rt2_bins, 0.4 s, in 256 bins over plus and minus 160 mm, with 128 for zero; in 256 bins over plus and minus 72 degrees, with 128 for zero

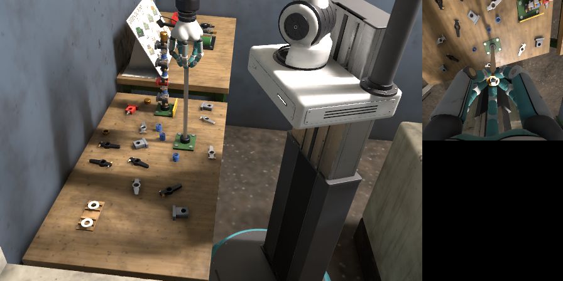R 294 -327 348, 0 0 -100, -100 6 0, 21, tips 0 -18 147, 18 -6 146, 11 15 147, -11 15 147, -17 -6 147. Base. Camera 596 873 937, -26 -76 -60, -96 28 6

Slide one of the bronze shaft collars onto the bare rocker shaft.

0 127 128 106 137 115 127 245 128 128 128 128 128 128 128 128 128 128 128 128 127 127 128 128 128 128
